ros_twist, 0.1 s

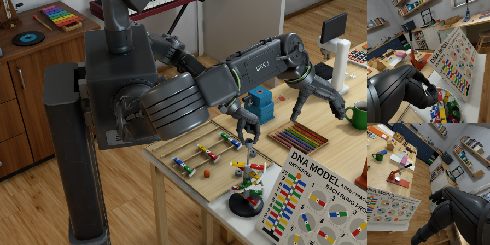R 461 -274 607, 0 0 -100, 100 0 0, 81, tips 13 -10 103, 18 89 104, 3 89 105, -11 90 102, -24 88 86. L 422 69 277, -3 -32 -95, -100 10 0, 12, tips 13 -22 104, 13 -54 106, 6 -38 53, -9 -35 47, -18 -35 43. Base. Camera 28 -1148 1266, 12 80 -58, 98 -18 -4

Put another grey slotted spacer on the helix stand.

right_twist: {linear: {x: 0.000, y: 0.000, z: 0.000}, angular: {x: 0.00, y: 0.00, z: 0.00}}
right_gripper: {position: 0.081}
right_thumb: {thumb_x: 0.000, thumb_y: 0.000, thumb_z: 0.000}
right_index: {index_x: 0.000, index_y: 0.000, index_z: 0.000}
right_middle: {middle_x: 0.000, middle_y: 0.000, middle_z: 0.000}
right_ring: {ring_x: 0.000, ring_y: 0.000, ring_z: 0.000}
right_little: {little_x: 0.000, little_y: 0.000, little_z: 0.000}
left_twist: {linear: {x: -0.002, y: -0.001, z: -0.058}, angular: {x: 0.02, y: -0.03, z: 0.04}}
left_gripper: {position: 0.000}
left_thumb: {thumb_x: 0.000, thumb_y: 0.000, thumb_z: 0.000}
left_index: {index_x: 0.000, index_y: 0.000, index_z: 0.000}
left_middle: {middle_x: 0.000, middle_y: 0.000, middle_z: 0.000}
left_ring: {ring_x: 0.000, ring_y: 0.000, ring_z: 0.000}
left_little: {little_x: 0.000, little_y: 0.000, little_z: 0.000}
cmd_vel: {linear: {x: 0.000, y: 0.000}, angular: {z: 0.00}}
